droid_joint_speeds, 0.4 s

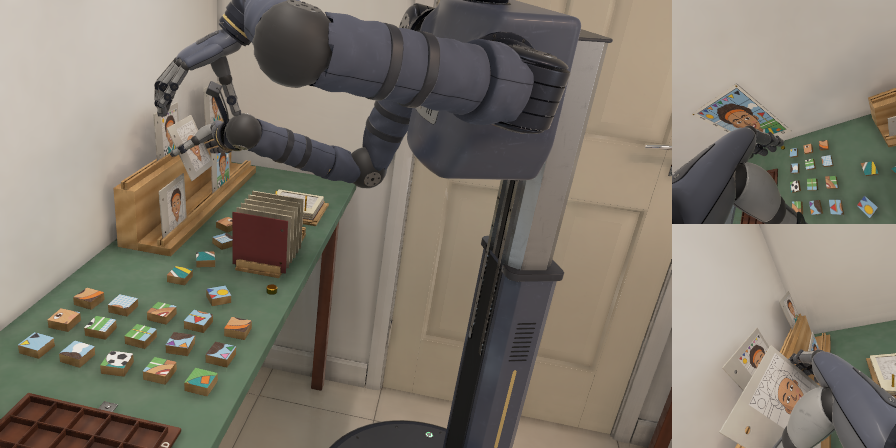R joints 10 14 -12 106 -47 -91 136, 552 -388 998, 80 -33 -51, -38 -92 1, 96, tips 15 -20 119, 21 115 119, 4 112 122, -13 114 118, -28 104 102. L joints 99 16 -85 106 64 -94 88, 508 -29 1182, 0 0 -100, -100 0 0, 96, tips 15 12 123, 21 -106 124, 4 -106 125, -13 -107 122, -28 -104 102. Torso joints 795. Base. Camera 466 1025 1470, -17 -89 -42, -98 15 8

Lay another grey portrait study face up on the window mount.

[-0.25, 0.12, 0.30, 0.32, 0.46, -0.36, -0.59, 0.00, 0.000, 0.000, 0.000, 0.000, 0.000, 0.000, 0.000, 0.000, 0.000, 0.000, 0.000, 0.000, 0.000, 0.000, 0.000, 0.00, 0.00, 0.00, 0.00, 0.00, 0.00, 0.00, 0.00, 0.000, 0.000, 0.000, 0.000, 0.000, 0.000, 0.000, 0.000, 0.000, 0.000, 0.000, 0.000, 0.000, 0.000, 0.000, 0.000, 0.000, 0.000, 0.000]
